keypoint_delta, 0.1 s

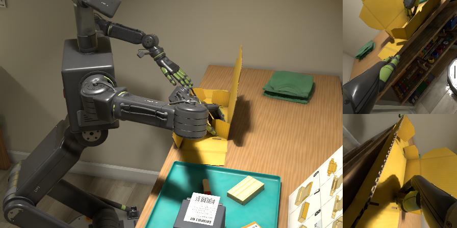R 144 874 1363, 47 85 -22, 43 0 90, 0, tips 15 40 123, 18 52 125, 3 51 124, -13 49 121, -27 49 109. L -25 894 1769, 1 100 -6, -84 4 54, 30, tips 55 -104 75, 27 -143 97, 5 -153 102, -17 -144 97, -40 -121 88. Base. Camera 1732, -1 50 86, 100 2 0

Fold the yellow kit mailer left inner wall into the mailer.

R501507499497500499497501499t504528485i501482492m501494496r500498499l500500500 L499520500495500501505499500t500500500i500500500m500499500r499500500l500498497 B500500500
